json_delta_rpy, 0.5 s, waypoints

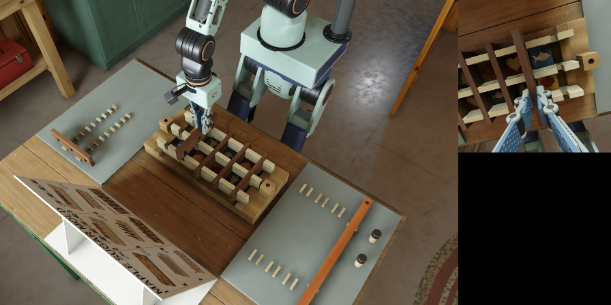R 421 6 121, -1 1 -100, 1 -100 -1, 11. Base. Camera 935 483 999, -46 -34 -82, -61 79 1

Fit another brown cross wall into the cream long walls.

{"arm": {"position": {"x": 0.1, "y": -0.1, "z": -26.9}, "rotation": {"roll": 0.0, "pitch": -0.1, "yaw": 0.0}, "grip": 0.04}, "base": {"forward": 0.1, "left": 0.0, "turn_left": 0.0}}
